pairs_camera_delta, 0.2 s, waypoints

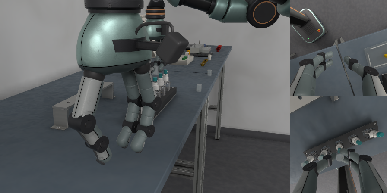R 30 -93 959, 0 96 28, 62 -22 75, 9, tips 0 -13 145, 12 11 146, -12 14 146. L -32 54 354, 0 96 28, -64 21 -74, 26, tips 0 22 146, 12 -21 146, -12 -21 147. Base. Camera 1164, 0 -96 -28

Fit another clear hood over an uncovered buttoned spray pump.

R: position x=+0 y=+5 z=+3 grip=-9 thumb thumb_x=+0 thumb_y=+13 thumb_z=-6 index index_x=+0 index_y=-9 index_z=-4 middle middle_x=+0 middle_y=-13 middle_z=-5 | L: position x=+0 y=+0 z=+0 grip=+1 thumb thumb_x=+0 thumb_y=+1 thumb_z=+0 index index_x=+0 index_y=+0 index_z=+0 middle middle_x=+0 middle_y=-1 middle_z=+0 | base forward=+0 left=+0 turn_left=+0.0
